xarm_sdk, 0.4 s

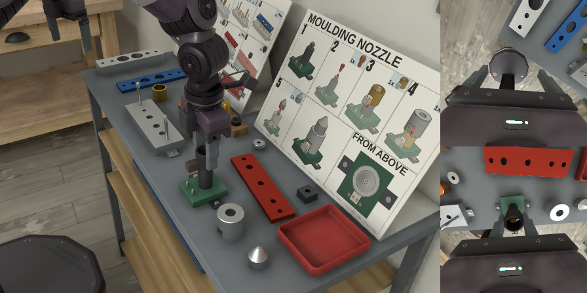R 191 -588 93, 0 0 -100, -48 -88 0, 38. L 374 -32 129, 0 0 -100, 0 -100 0, 110. Base. Camera -350 -953 611, 68 42 -60, 53 -85 1
right.set_servo_cartesian([190.6, -587.6, 92.6, 179.9, -0.4, -28.8])
right.set_gripper_position(290)
left.set_servo_cartesian([373.8, -31.5, 128.8, -179.9, 0.1, 0.0])
left.set_gripper_position(850)
base.move(0.0, 0.0, 0.0)

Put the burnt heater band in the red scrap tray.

right.set_servo_cartesian([191.4, -587.0, 95.9, 179.9, -0.3, -28.8])
right.set_gripper_position(244)
left.set_servo_cartesian([373.9, -31.4, 128.8, -179.9, 0.1, 0.0])
base.move(0.1, 0.0, 0.0)
